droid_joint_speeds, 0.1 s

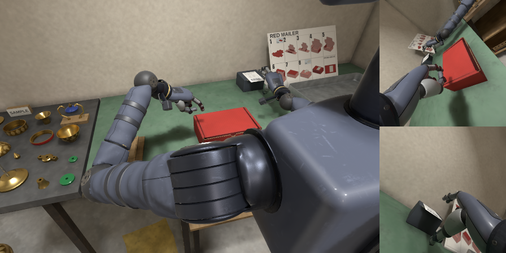R joints 38 31 -43 74 -56 -28 98, 768 -264 933, 85 -7 -53, 53 0 85, 96, tips 15 -12 123, 24 106 124, 6 106 125, -9 39 64, -21 39 59. L joints 43 43 -29 103 82 -76 -40, 543 170 974, 20 -12 -97, -25 95 -17, 0, tips 32 -78 95, 29 -109 121, 5 -40 64, -10 -38 58, -22 -37 54. Torso joints 685. Base. Camera -122 282 1444, 77 -14 -62, -21 -98 -4

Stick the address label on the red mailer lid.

[0.05, -0.11, 0.04, -0.24, -0.22, 0.11, 0.18, 0.03, 0.001, 0.082, 0.010, 0.001, -0.119, 0.010, 0.002, -0.097, 0.003, 0.000, 0.002, 0.014, -0.004, 0.001, 0.011, 0.00, 0.00, 0.00, -0.01, 0.00, 0.00, -0.01, 1.00, 0.000, 0.000, 0.000, 0.000, 0.000, 0.000, 0.000, 0.000, 0.000, 0.000, 0.000, 0.000, 0.000, 0.000, 0.000, 0.000, 0.000, 0.000, 0.00]
